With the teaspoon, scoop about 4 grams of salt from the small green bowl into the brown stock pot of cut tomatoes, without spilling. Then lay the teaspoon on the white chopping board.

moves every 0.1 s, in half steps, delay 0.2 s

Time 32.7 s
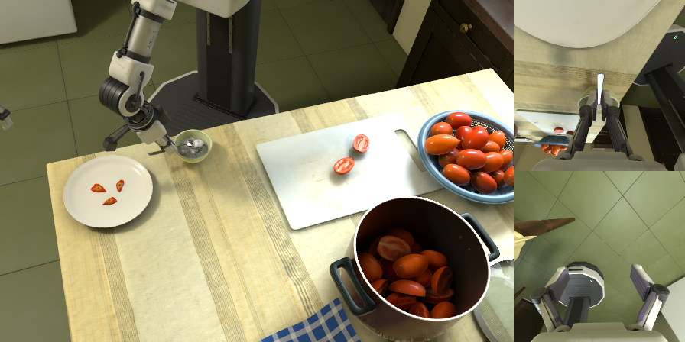C554 R352744459500600500410500543096e380643517 L464735437540589519456500590006e474638478

L497502500516500468500
L499504501513500474500
L500502503509500481500
L503502503507500490500
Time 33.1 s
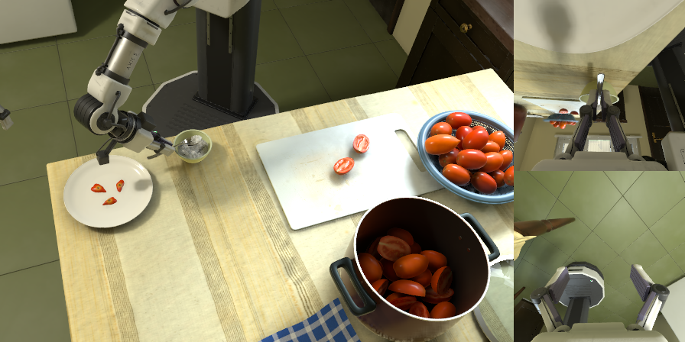C554 R352744459500600500410500543096e380643517 L463735436559576528456501590006e470653474

hold
hold
L501498501
hold
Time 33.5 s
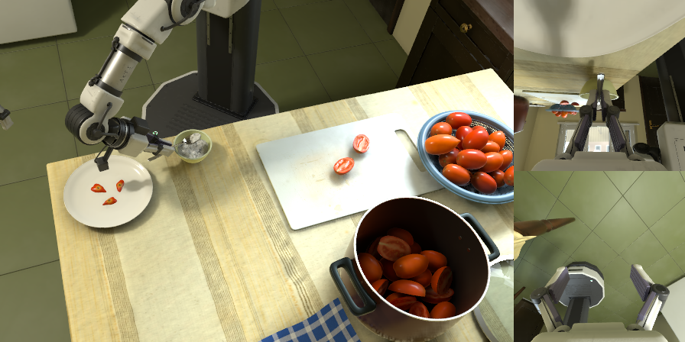C554 R352744459500600500410500543096e380643517 L463736436564571531456500590006e470657474

hold
hold
L510494498500502500500
L518488492500504500500
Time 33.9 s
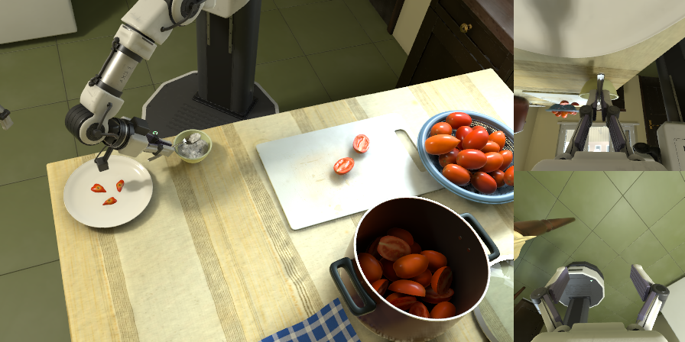C554 R352744459500600500410500543096e380643517 L462736436564571531456500590006e470657473

L530478484500506500500
L541470478500510500500
L557460468500512500500
L566452460500514500500
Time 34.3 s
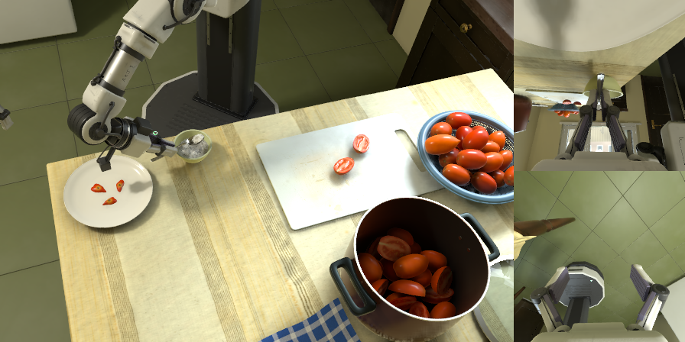C554 R352744459500600500410500543096e380643517 L466733434564571529459500591006e472653473

L574448454499516499500
L577446454499518499500
L580444454499518499500
L581442452499518499500
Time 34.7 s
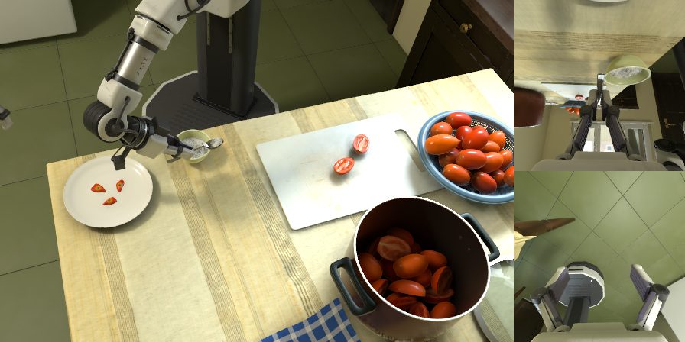C554 R352744459500600500410500543096e380643517 L479725425567571523468500595006e480644470

L580442451499518499500
L580442451499518499500
L579444453500518497500
L580444454500520497500
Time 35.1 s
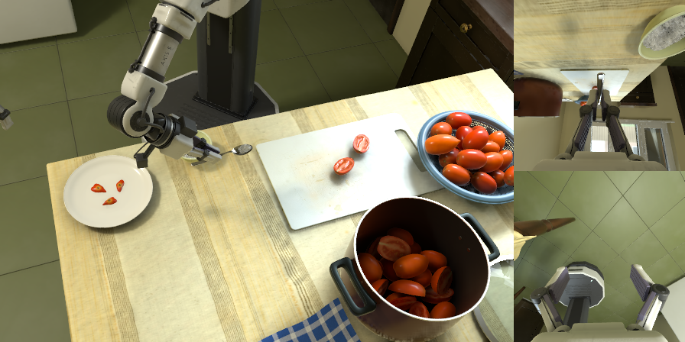C554 R352744459500600500410500543096e380643517 L495714415569571515479500598006e491635469

L580444451500520500500
L581446450499518499500
L583452451499518499500
L583456451499518499500
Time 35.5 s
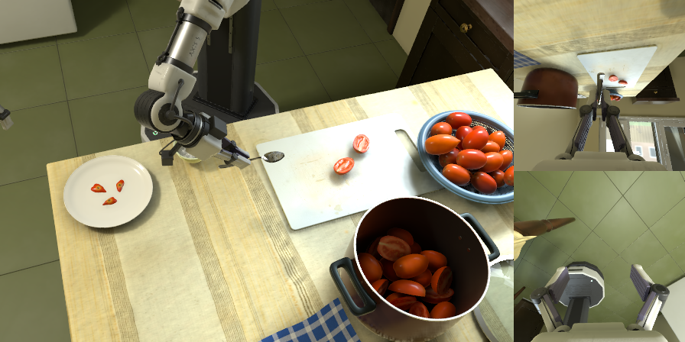C554 R353744459500600500410500543096e380643517 L510703405570571506491500600006e502629467

L584464449499520499500
L587470446499520499500
L588480445499520499500
L588488445499520499500
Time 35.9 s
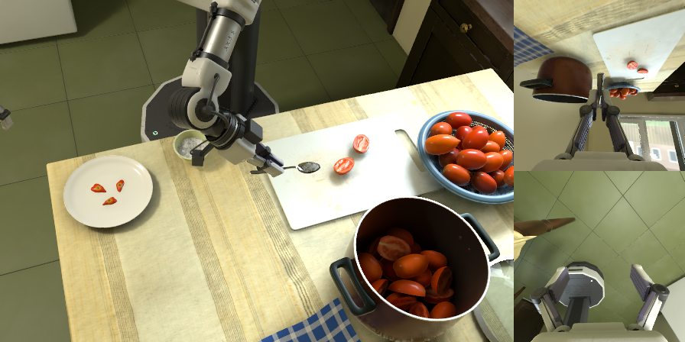C554 R353744459500600500410500543096e380643517 L526695394570571498504500600006e515627465

L591494445499522499500
L591496445497522497500
L587498446497520497500
L581498450499520499500
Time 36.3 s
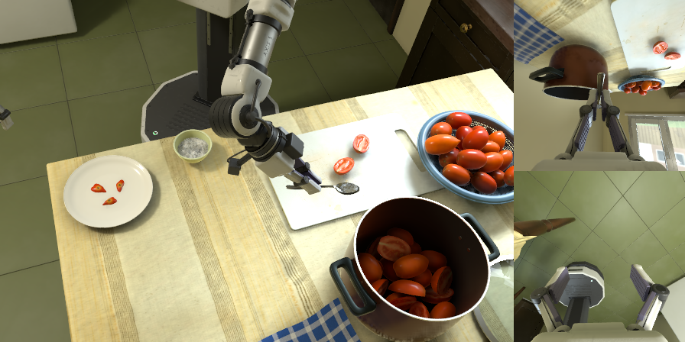C554 R353744459500600500410500543096e380643517 L544694383569571488517499599006e527629462

L570496459499518499500
L558496466499514499500
L540496477499510499500
L526496486499506499500
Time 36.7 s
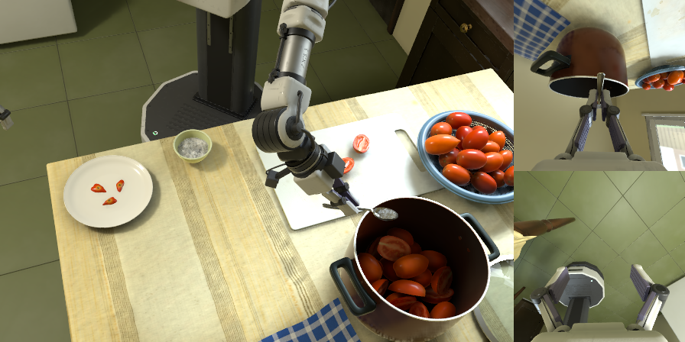C554 R353744459500600500410500543096e380643517 L559694373567571480529500596006e535634459

L513496495
hold
hold
hold
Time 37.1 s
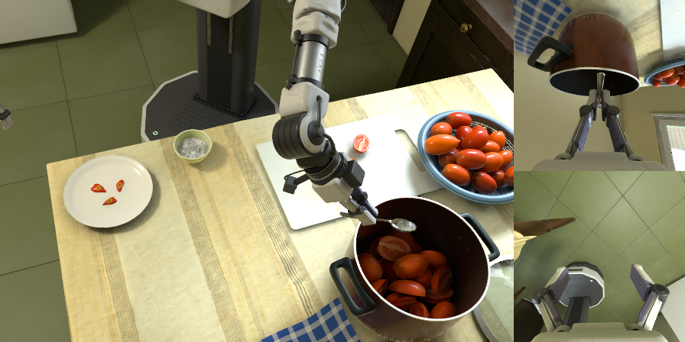C554 R353744459500600500410500543096e380643517 L564694370567571477532500595006e537635459

hold
L497496503
L496496504
hold
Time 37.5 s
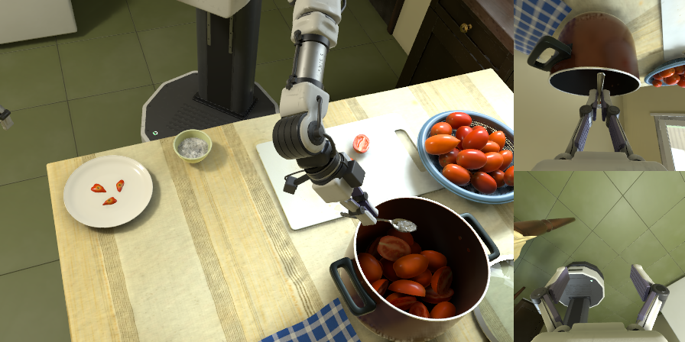C554 R353744459500600500410500543096e380643517 L564694370567571477532500595006e537635459

hold
hold
L499494504499500504500
L502492504498502511500
L503490506497502521500
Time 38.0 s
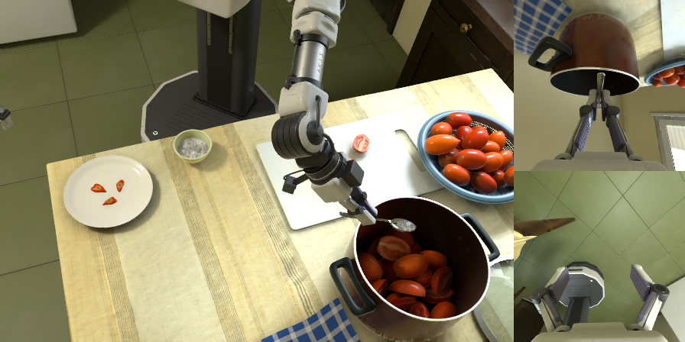C554 R353744459500600500410500543096e380643517 L563693370567571477532500595006e537635459

L505488507494502530500
L506486505495502536500
L506484505495502538500
L506482505495502541500
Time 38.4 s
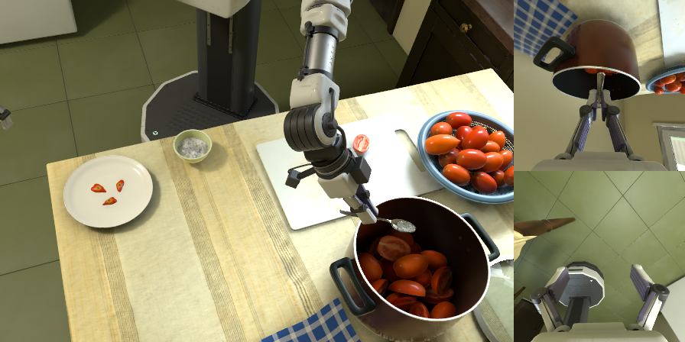C554 R353744459500600500410500543096e380643517 L564692370555580475533507594006e544631462

L504482504495502541500
L506484505495502541500
L506484505493500540500
L507486507493500540500
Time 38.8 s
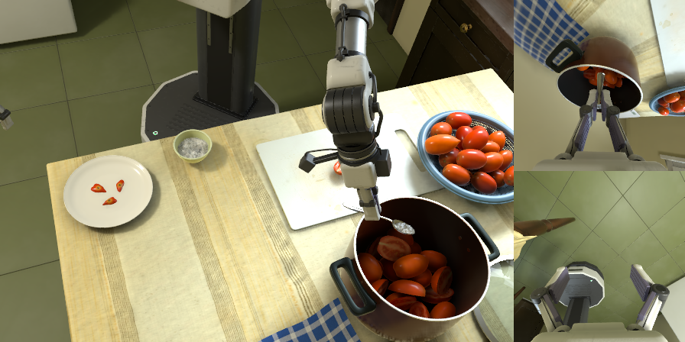C554 R353744459500600500410500543096e380643517 L565689370530591472530519593006e553630465

L510486507492502539500
L512490508489502539500
L513494509489500539500
L513494509489500539500
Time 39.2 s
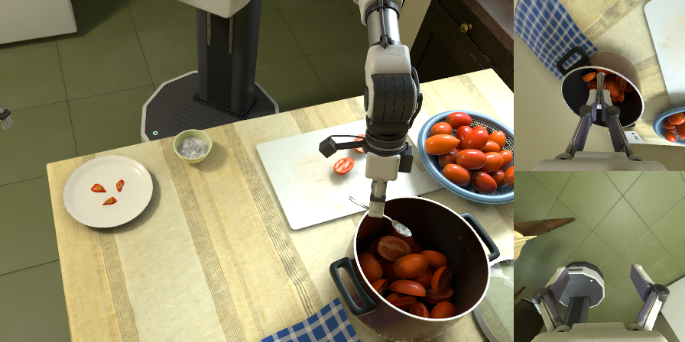C554 R353744459500600500410500543096e380643517 L567687371505594467524531592006e563630468

L515494508489500539500
L515494508489500539500
L516496509489500539500
L516496509488500540500
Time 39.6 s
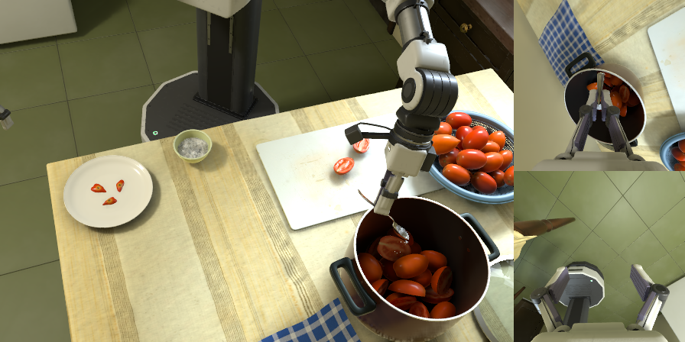C554 R353744459500600500410500543096e380643517 L570686371481590461515542589006e574633472

L517496511488500540500
L517498511489500539500
L516498509488500537500
L516498509489500536500
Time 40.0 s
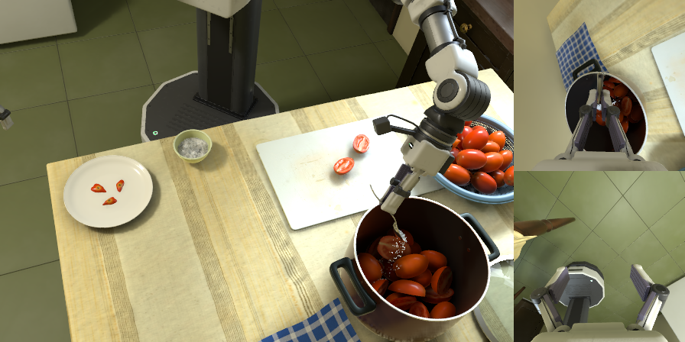C554 R353744459500600500410500543096e380643517 L574686372457578454502551586006e584639476

L515498511490500534500
L510498509491500527500
L507498507494500519500
hold
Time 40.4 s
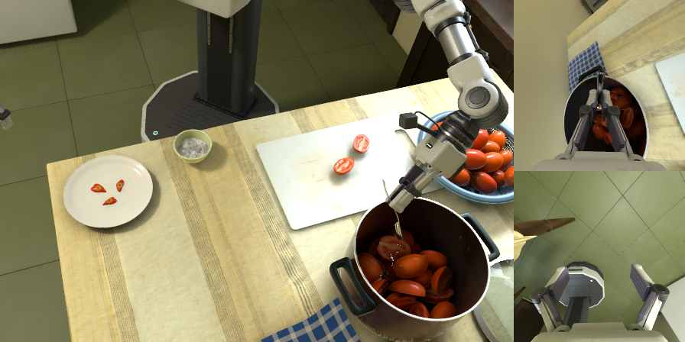C554 R353744459500600500410500543096e380643517 L577686373440563450489555583006e590645477

hold
hold
hold
hold
